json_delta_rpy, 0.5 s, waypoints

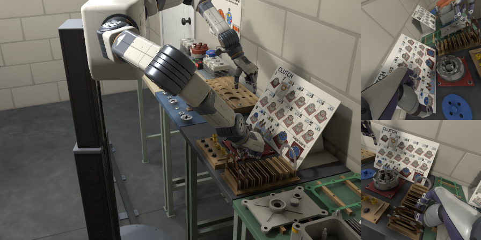R 479 -249 1003, -13 36 -92, 94 33 0, 9, tips 15 35 125, 24 59 125, 6 59 125, -10 40 66, -21 39 60. L 531 173 1062, 0 0 -100, -76 64 0, 50, tips 15 -2 125, 15 -92 126, 7 -43 74, -10 -41 66, -22 -39 59. Base. Camera 291 -1412 1746, -2 89 -46, 100 1 -2

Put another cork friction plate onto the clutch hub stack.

{"right": {"position": {"x": -4.1, "y": 7.4, "z": -20.9}, "grip": 0.00, "thumb": {"thumb_x": 0.0, "thumb_y": 6.0, "thumb_z": 0.0}, "index": {"index_x": 0.1, "index_y": -7.0, "index_z": 0.2}, "middle": {"middle_x": 0.0, "middle_y": -6.2, "middle_z": 0.1}, "ring": {"ring_x": 0.0, "ring_y": -0.1, "ring_z": -0.6}, "little": {"little_x": 0.2, "little_y": 0.0, "little_z": 0.1}}, "left": {"position": {"x": -0.1, "y": -0.2, "z": 0.0}, "grip": 0.53, "thumb": {"thumb_x": -0.6, "thumb_y": 0.6, "thumb_z": 0.0}, "index": {"index_x": 0.3, "index_y": -0.6, "index_z": 0.0}, "middle": {"middle_x": 0.0, "middle_y": -0.3, "middle_z": -0.6}, "ring": {"ring_x": 0.0, "ring_y": -0.2, "ring_z": -0.3}, "little": {"little_x": 0.3, "little_y": 0.1, "little_z": 0.0}}}
